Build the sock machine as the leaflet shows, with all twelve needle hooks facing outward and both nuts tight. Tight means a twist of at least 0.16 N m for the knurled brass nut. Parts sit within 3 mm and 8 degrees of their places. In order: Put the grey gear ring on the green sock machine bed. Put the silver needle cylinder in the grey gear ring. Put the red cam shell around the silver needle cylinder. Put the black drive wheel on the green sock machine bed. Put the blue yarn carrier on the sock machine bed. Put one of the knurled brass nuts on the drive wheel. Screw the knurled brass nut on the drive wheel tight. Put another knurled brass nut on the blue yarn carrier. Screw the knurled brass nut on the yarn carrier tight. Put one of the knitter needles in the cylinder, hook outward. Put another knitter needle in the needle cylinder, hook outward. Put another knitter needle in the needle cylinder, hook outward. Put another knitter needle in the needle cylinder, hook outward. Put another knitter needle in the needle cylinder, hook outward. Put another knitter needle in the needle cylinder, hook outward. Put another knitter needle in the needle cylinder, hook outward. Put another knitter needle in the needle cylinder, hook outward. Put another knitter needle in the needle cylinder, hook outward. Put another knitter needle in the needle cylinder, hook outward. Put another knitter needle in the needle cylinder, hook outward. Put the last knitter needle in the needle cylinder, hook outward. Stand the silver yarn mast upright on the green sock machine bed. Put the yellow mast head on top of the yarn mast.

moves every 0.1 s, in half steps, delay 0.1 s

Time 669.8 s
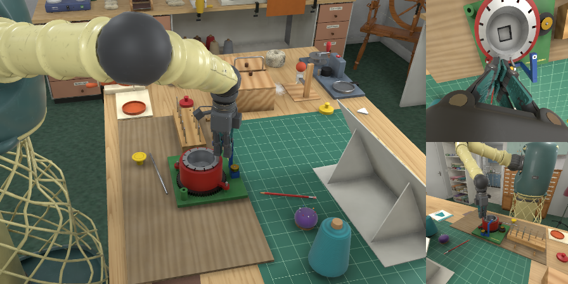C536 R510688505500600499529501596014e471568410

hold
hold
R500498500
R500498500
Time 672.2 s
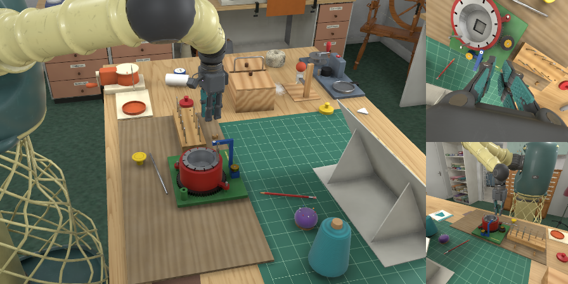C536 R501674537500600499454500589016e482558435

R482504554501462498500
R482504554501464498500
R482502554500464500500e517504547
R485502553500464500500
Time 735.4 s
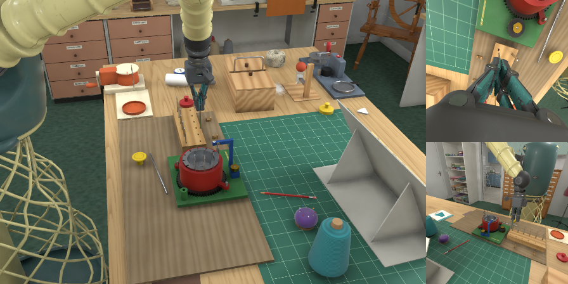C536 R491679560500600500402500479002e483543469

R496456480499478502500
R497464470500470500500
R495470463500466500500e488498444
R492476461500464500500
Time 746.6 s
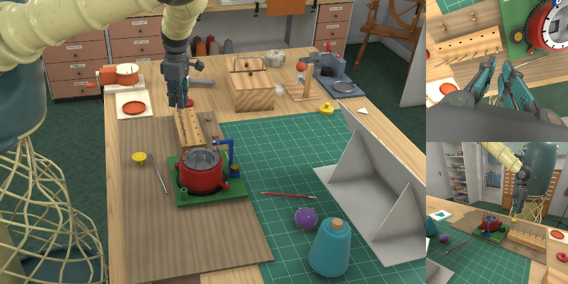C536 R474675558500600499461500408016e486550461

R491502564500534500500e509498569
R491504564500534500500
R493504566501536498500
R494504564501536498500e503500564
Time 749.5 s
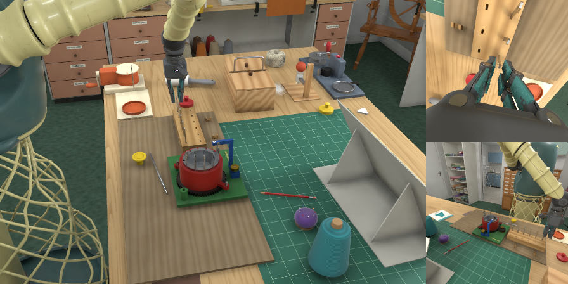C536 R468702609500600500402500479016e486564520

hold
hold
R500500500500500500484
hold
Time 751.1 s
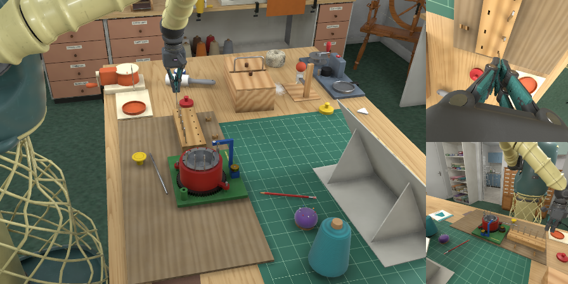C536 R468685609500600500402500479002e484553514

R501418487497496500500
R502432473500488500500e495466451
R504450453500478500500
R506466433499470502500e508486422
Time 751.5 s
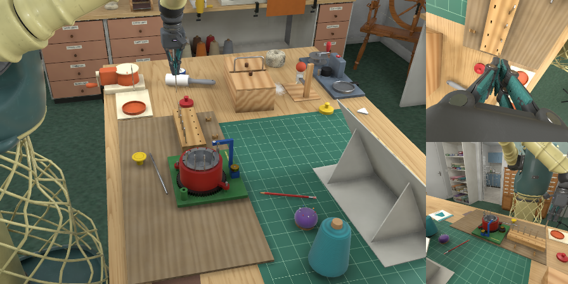C536 R469669605500600500404500473002e483545503

R508474422499466502500
R509478420500464500500e507494410
R507478419500464500500
R507478419497464500500
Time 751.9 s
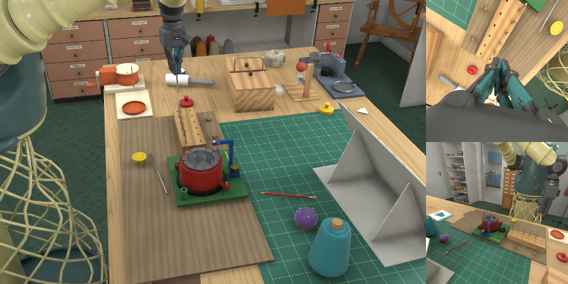C536 R470663588500600501414500449002e484543484

R507480419497464500500e496498411
R506484420499464502500
R507490419500464500500e494508410
R507496419498464499500
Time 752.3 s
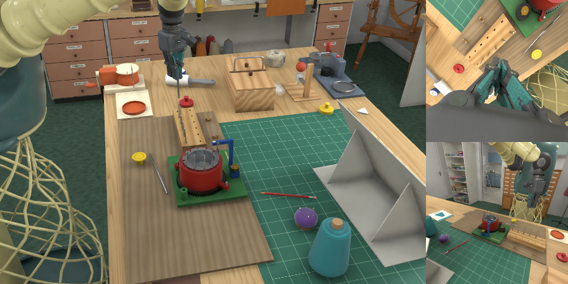C536 R472659571500600500431500428002e483543463

R507500419497466500500e490516414
R508500422499466502500
R508500422500464500500
R506500420500464500500e479518412
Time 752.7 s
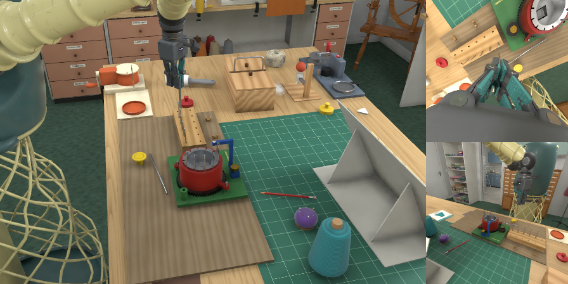C536 R473659553500600500452500412002e480546444

R506498420498464499500
R508498422497464500500e473524412
R508500422497466500500
R508500422500466500500
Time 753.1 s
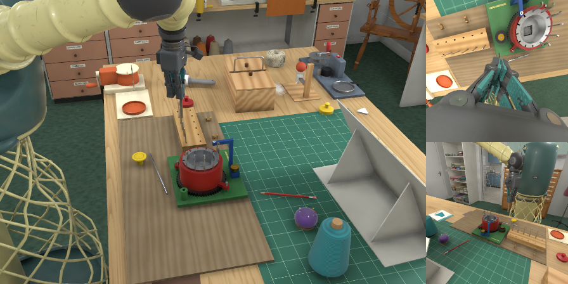C536 R475659536500600500477500403002e473551424

R506500420500464500500e460532409
R506500420499464502500
R506500420497464500500
R507504426498466499500e451542420
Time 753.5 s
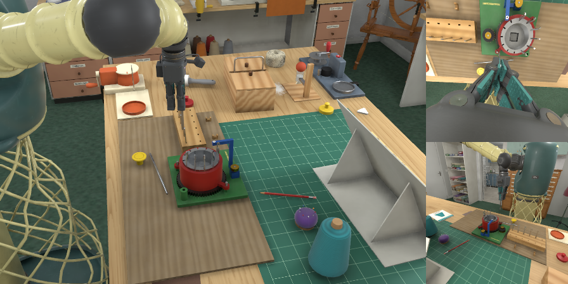C536 R476659518499600501504501400002e464559404

R505522443498474499500
R503540460497482500500
R502534483
R501522498500498500500
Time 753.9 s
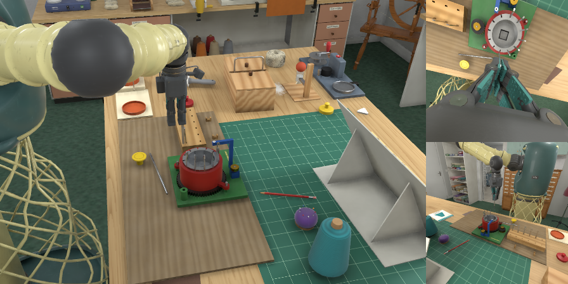C536 R477665507499600500522500402002e459566396

R500518503
R498520499
R498524499
R500526500
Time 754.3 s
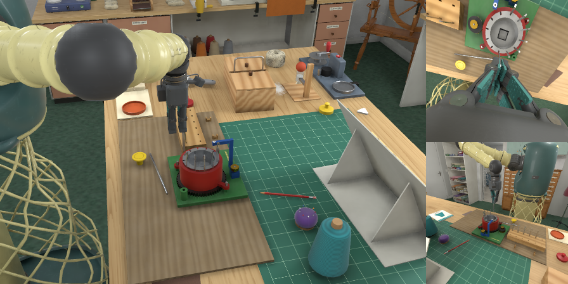C536 R477669507500600500522500402002e460566396

R500524503e510512506
R497522503
R499518502
R500512500
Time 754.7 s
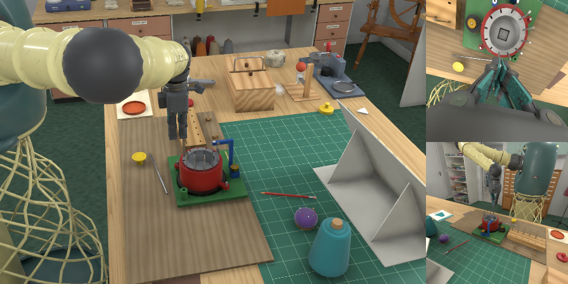C536 R477674507499600500522500402002e462568397

R500504500
hold
R499500502
hold
hold
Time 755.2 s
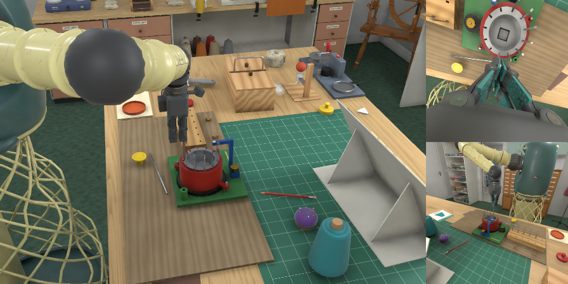C536 R477676507500600500522500402002e462569398

R499502502
R497506500
R497508500
R499508502
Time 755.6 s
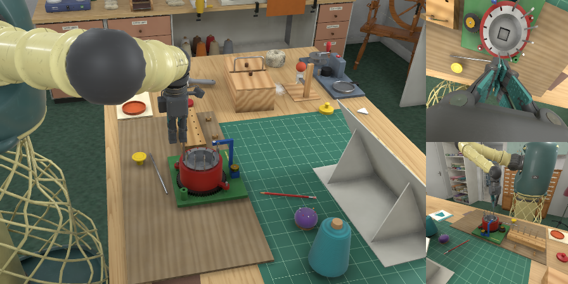C536 R477677506500600500522500402002e462569398

hold
R499502502
hold
hold
R500504500
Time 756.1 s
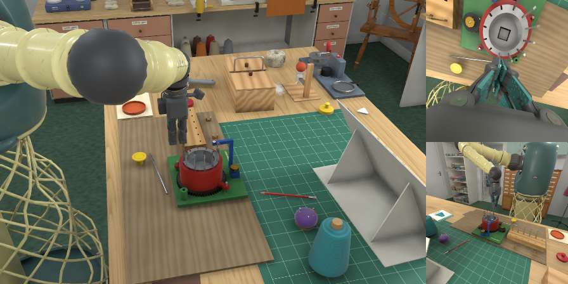C536 R477678506500600500522500402002e463569398

R500510500
R499516502
R499520502
R500520500
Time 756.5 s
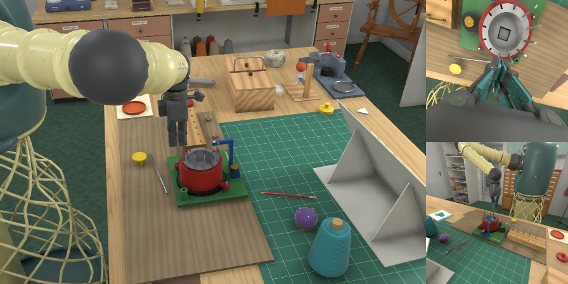C536 R477680506500600500522500402002e463570399

R498520499e506512502
R497522500
R497522500
R500518500
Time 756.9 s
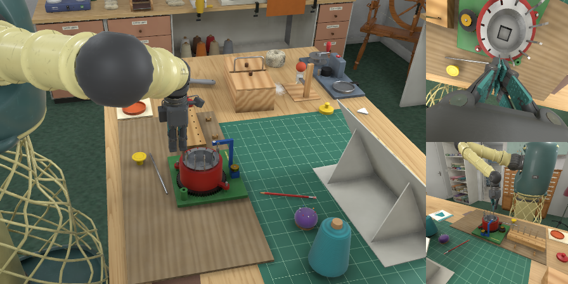C536 R477686506500600500522500402002e466572401

R500512500
R500508500
R499506502
hold
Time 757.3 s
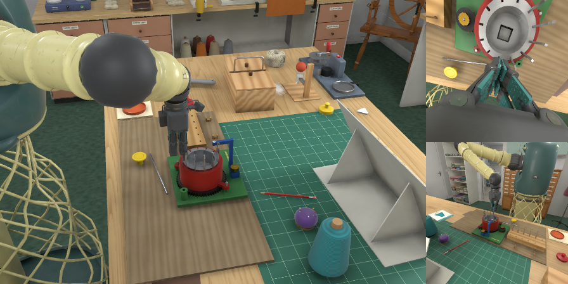C536 R477688506500600500522501402002e466572401

hold
hold
R500500500499500502514
R500500500500500500504
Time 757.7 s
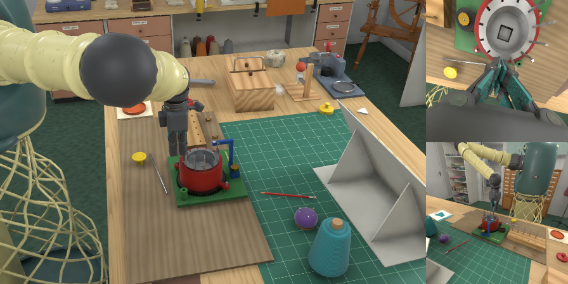C536 R477688506500600500522500402003e466572401

R500500500500500500500
R499498502
hold
hold
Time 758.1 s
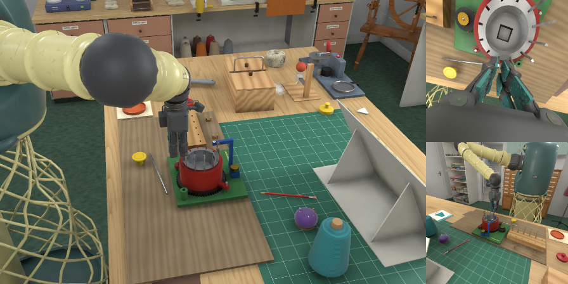C536 R477688506500600500522500402010e466572401

hold
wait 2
R499484502
R499470502e486496488
R499456502
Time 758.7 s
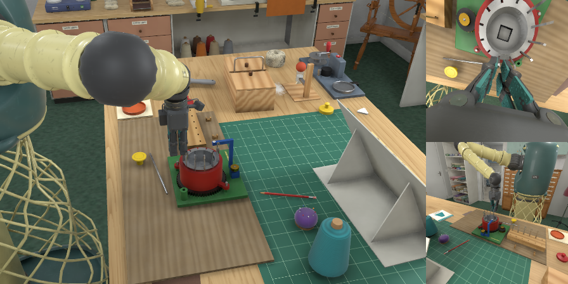C536 R477686506500600500522500402010e466572401

R499452502
R498460517500508500500
R497476534499518502500
R498482554497526500500e535476552
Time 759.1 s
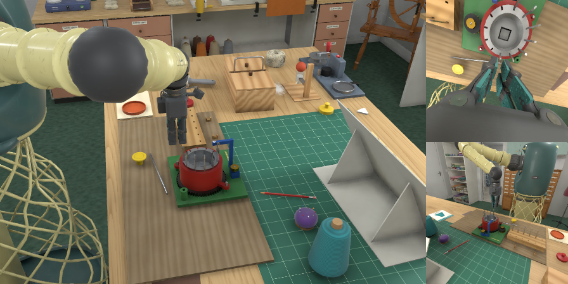C536 R477677510500600500516500401010e465567402

R496482565498532499500
R493488571500534500500
R492492573500534500500
R493498574500536500500e542484577
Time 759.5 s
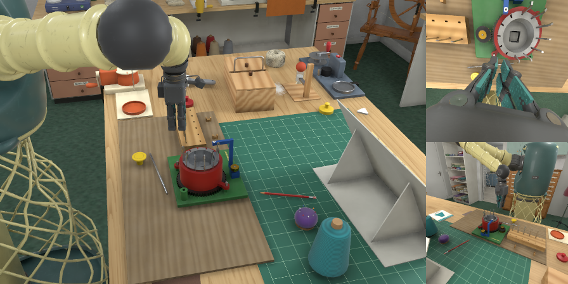C536 R476674522500600499494499400010e471563413

R495500573501536498506
R496500571503536500500
R493500571502534501500e530490575
R493500574500534500500
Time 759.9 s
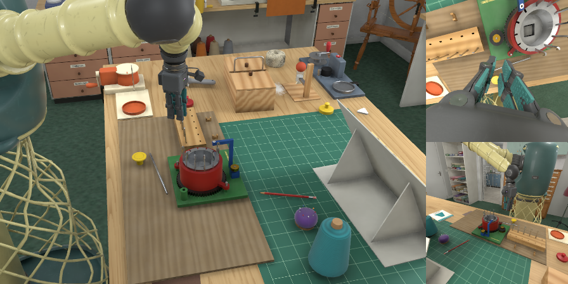C536 R475674540500600499465499406016e481558435

R493504574501536498500
R495504573501536498500e522498575
R493504571500534500500
R493506571502534501500
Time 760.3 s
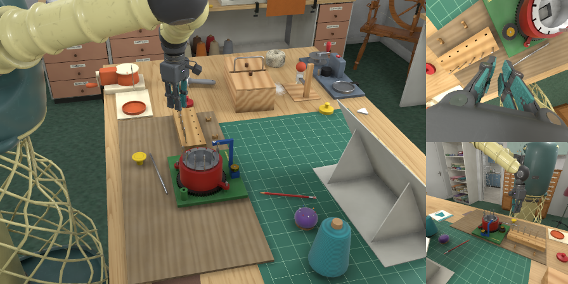C536 R474675555500600499441499419016e487557453

R493506571503534500500e516502573
R495506573501536498500
R495506573501536498500e511504576
R493510571500534500500
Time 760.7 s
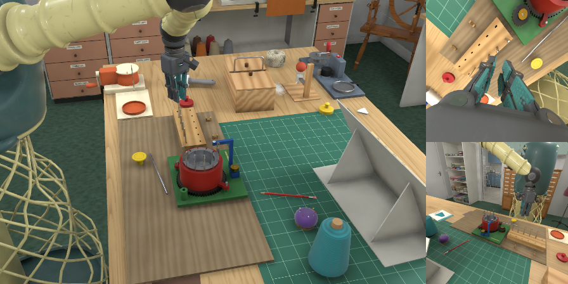C536 R473676569500600499424500435016e489557466

R493512571500534500500
R495514573501536498500e505510573
R495518573501536498500
R495520570502534501500
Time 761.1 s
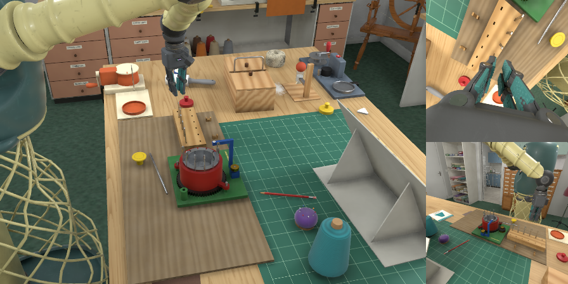C536 R472679585500600499410500457016e491558482

R494524567502532501500e500518569
R496540553501526498500
R497554534501516498500e504534546
R498554514
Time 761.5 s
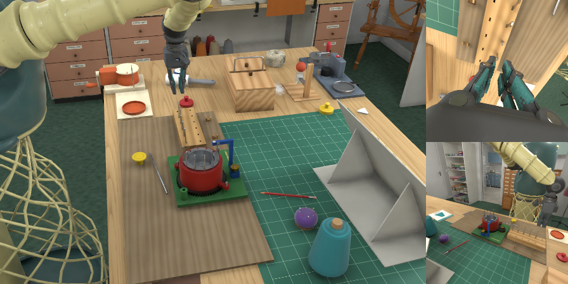C536 R471687597500600499403500478016e491562498

R500542503501502498500
R501522498
R498506499
hold
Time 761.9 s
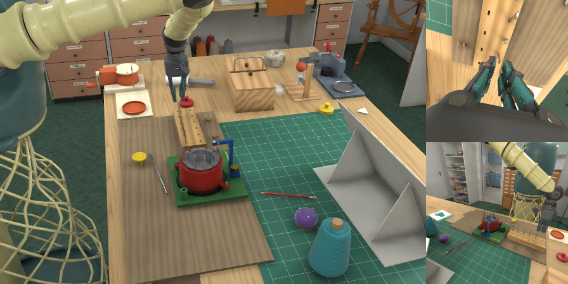C536 R471694598500600500402500479016e492567503

hold
hold
hold
hold
R500498500
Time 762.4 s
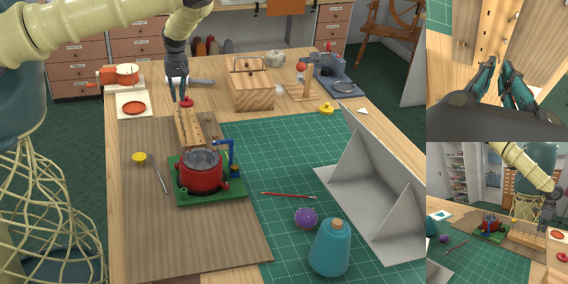C536 R471694598500600500402500479016e492567503

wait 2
R500500500
hold
R499508502
R497520503e503520505
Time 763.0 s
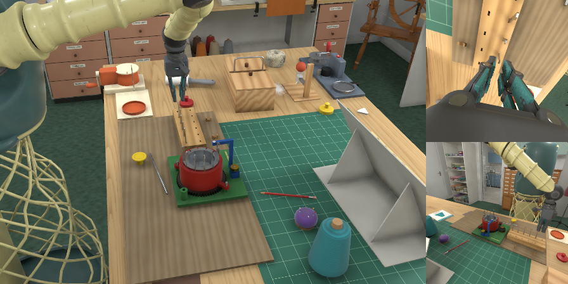C536 R471694598500600500402500479016e492567502

R497528503
R499530502
R499526502
R500522500
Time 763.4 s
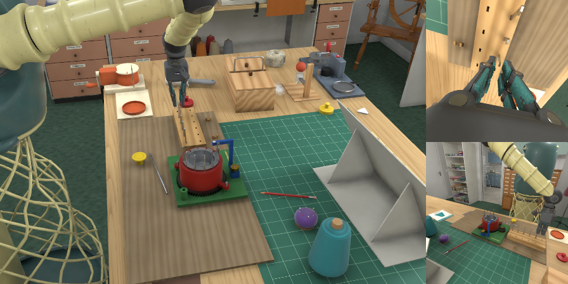C536 R471701599500600500402500479016e492571505

R500512500
hold
R499500502
hold
hold
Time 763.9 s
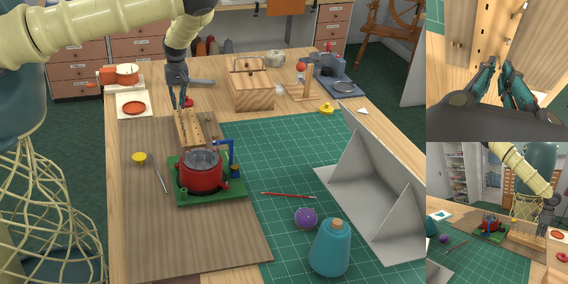C536 R471702599500600500402500479016e492572505

hold
R500500500500500500484
hold
hold
hold
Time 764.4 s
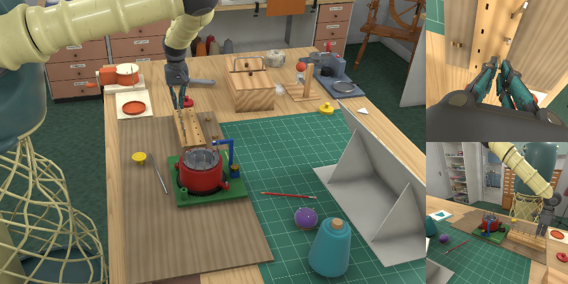C536 R471702599500600500402500479002e492572505

hold
hold
R497498500
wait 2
R500500500
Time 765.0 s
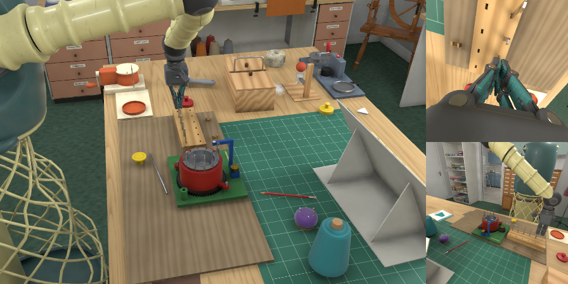C536 R471702599500600500402500479002e492572505

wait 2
R499478502e501492490
R499454502
R500430500
R500416500e491452471
